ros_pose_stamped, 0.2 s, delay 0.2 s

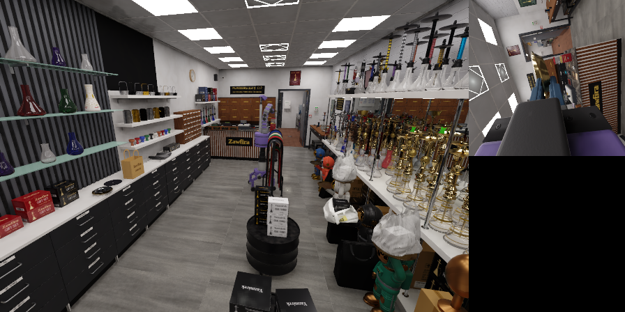R 336 494 696, 52 84 -14, -7 -12 -99, 15. Base. Camera -921 -3999 1003, 8 96 -27, 100 -9 -1
pose: {position: {x: 0.3362, y: 0.4938, z: 0.6959}, orientation: {x: -0.725, y: 0.206, z: -0.182, w: 0.632}}
gripper: {position: 0.0150}
base: {forward: 0.0000, left: 0.0000, turn_left: 0.000}

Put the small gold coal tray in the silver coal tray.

pose: {position: {x: 0.3370, y: 0.4926, z: 0.6964}, orientation: {x: -0.725, y: 0.206, z: -0.181, w: 0.632}}
gripper: {position: 0.0001}
base: {forward: -0.0107, left: -0.0071, turn_left: 0.022}
